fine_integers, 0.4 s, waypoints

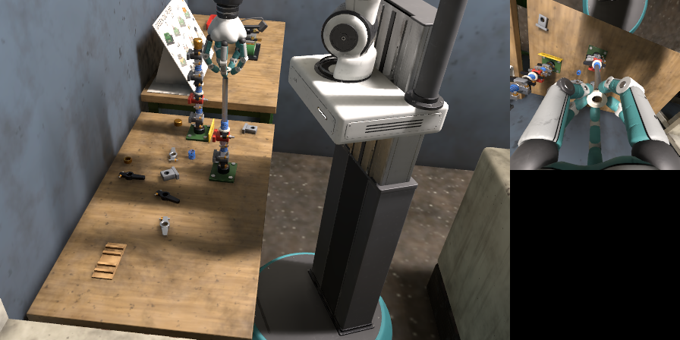R 314 -204 366, 1 0 -100, 84 54 0, 32, tips 0 -19 146, 21 -7 146, 15 22 146, -16 22 144, -19 -6 146. Base. Camera 618 1004 937, -26 -76 -60, -96 28 6
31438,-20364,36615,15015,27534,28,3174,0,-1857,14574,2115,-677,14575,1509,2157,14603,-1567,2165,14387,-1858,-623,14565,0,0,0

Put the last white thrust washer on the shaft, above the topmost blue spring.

31372,-20349,36438,15038,27563,-29,1740,0,-1686,14514,1934,-456,14507,1055,1421,14261,-1640,2260,14418,-1178,-320,14283,-4,1,1
